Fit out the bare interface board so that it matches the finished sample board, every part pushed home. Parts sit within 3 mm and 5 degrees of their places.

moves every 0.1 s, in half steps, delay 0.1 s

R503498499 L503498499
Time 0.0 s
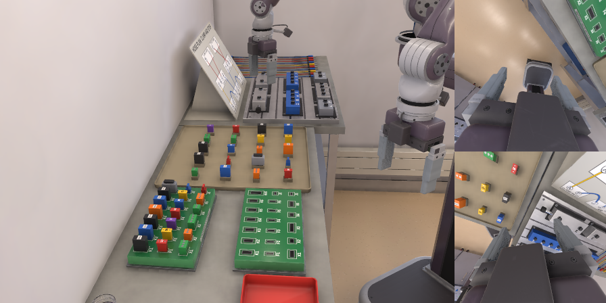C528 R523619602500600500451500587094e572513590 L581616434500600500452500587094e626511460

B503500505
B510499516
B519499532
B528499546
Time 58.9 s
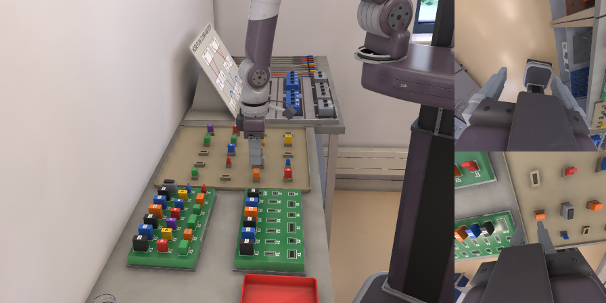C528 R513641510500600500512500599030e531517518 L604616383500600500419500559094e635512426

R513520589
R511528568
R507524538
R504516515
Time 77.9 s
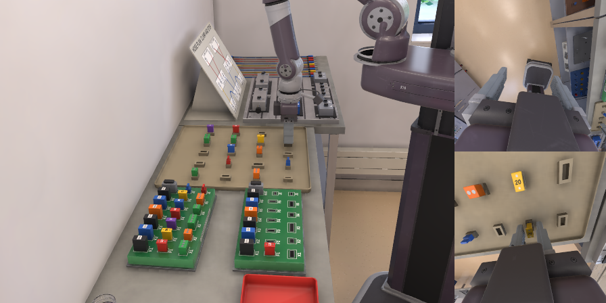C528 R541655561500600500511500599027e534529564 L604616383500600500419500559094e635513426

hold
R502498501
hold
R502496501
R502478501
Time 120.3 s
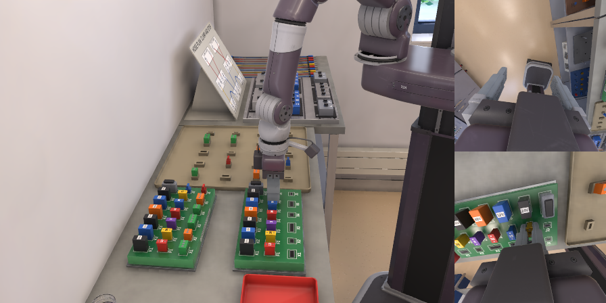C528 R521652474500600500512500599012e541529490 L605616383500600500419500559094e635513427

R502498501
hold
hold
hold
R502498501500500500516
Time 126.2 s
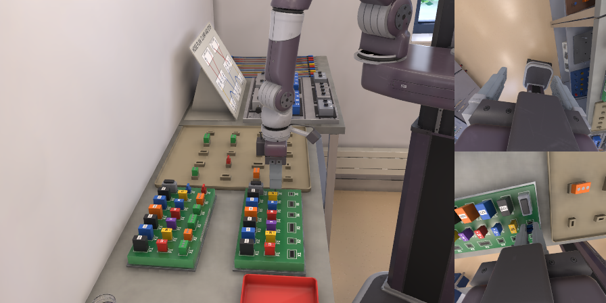C528 R524648483500600500512500599013e540523495 L605616383500600500419500559094e635514427

R502504501
R502510501
R501516503
R503520503
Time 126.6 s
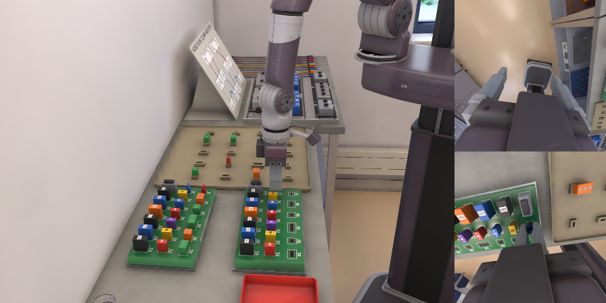C528 R523649483500600500512500599013e539524494 L605616383500600500419500559094e635514427

R502522501
R502524501
R502520501
hold
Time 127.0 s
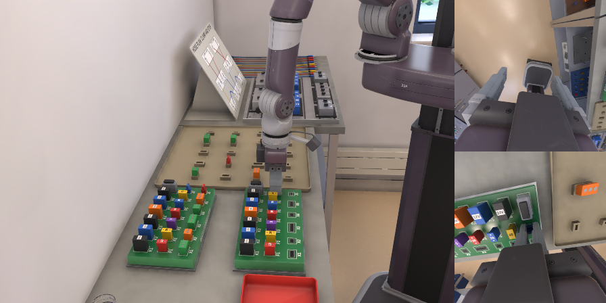C528 R523652483500600500512500599013e538527494 L605615383500600500419500559094e635514427

R504508502
R504502502
hold
hold
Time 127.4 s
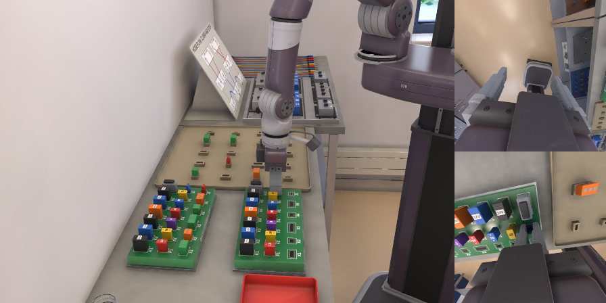C528 R523652483500600500512500599013e538527494 L604616383500600500419500559094e635514427

hold
hold
R502498501500500500500
hold
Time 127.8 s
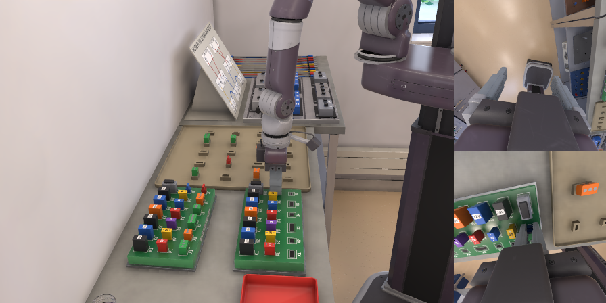C528 R523652483500600500512500599013e538527494 L605616383500600500419500559094e635514427

hold
hold
R502498501500500500516
hold
hold
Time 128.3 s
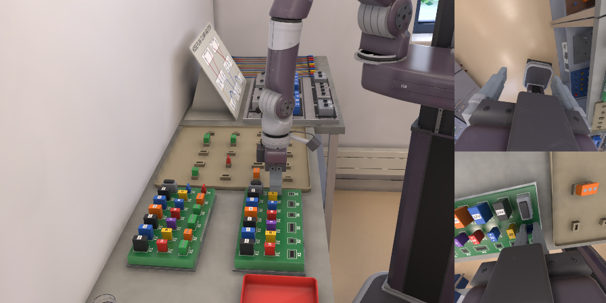C528 R524652483500600500512500599028e538527494 L605616383500600500419500559094e635514427

hold
hold
R502480501
R501458503
R495454526
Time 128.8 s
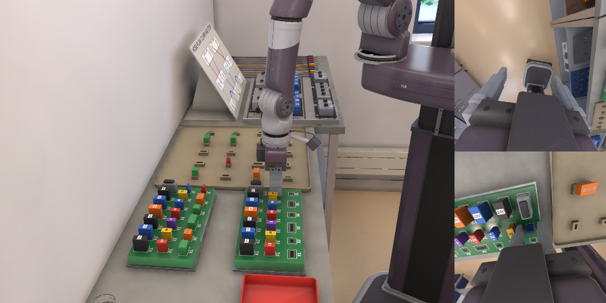C528 R524651483500600500512500599029e539526494 L604616383500600500419500559094e635514427

R486460560
R479476585
R476490601
R473498604
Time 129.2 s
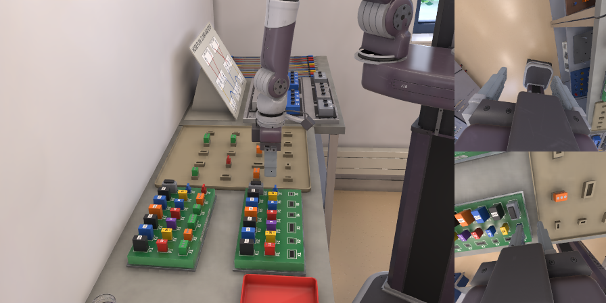C528 R520642494500600500512500599029e538518503 L605616383500600500419500559094e635514427

R468500604
R468500604
R471498608
R472496606
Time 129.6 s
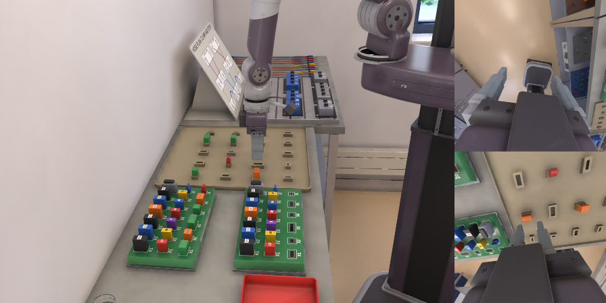C528 R512642519500600499512501599029e531518525 L604616383500600500419500559094e635514427

R469496607
R469498609
R470500610
R471504608
